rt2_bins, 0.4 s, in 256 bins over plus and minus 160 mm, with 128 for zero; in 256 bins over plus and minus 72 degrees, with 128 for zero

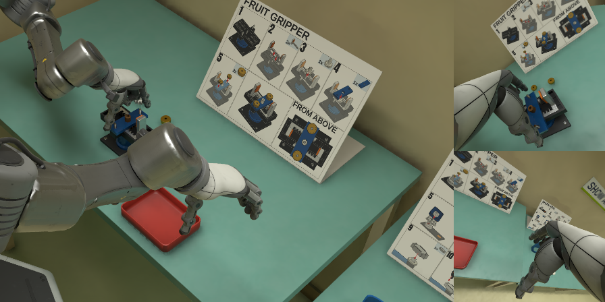R 471 -457 256, 0 0 -100, 100 0 0, 104, tips 9 -10 133, 25 112 135, 7 113 135, -11 113 131. L 486 2 100, 1 0 -100, -93 -38 -1, 72, tips 9 10 133, 17 -110 135, 7 -47 80, -11 -43 71. Base. Camera 93 -1075 1132, 38 60 -70, 89 -45 9

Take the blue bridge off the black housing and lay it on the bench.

0 128 128 128 128 128 128 0 128 128 128 128 128 128 128 128 128 128 128 128 128 129 120 128 128 128 78 128 128 128 128 128 128 128 128 128 128 128 128 128 128 128
